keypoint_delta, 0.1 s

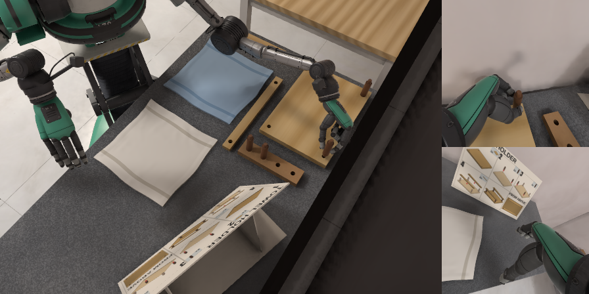R -367 864 528, 0 100 0, 46 0 -89, 96, tips 15 -12 123, 21 106 124, 4 106 125, -13 107 122, -28 104 102. L 306 1006 597, -31 76 -57, -87 2 50, 6, tips 15 -32 124, 16 -61 125, 7 -45 62, -10 -42 56, -22 -42 51. Base. Camera 1077, 0 86 51, 100 0 0

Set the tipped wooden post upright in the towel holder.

R500500500 L499502500506501497495501503t501491498i502509497m500500501r500500500l500500500 B500500500
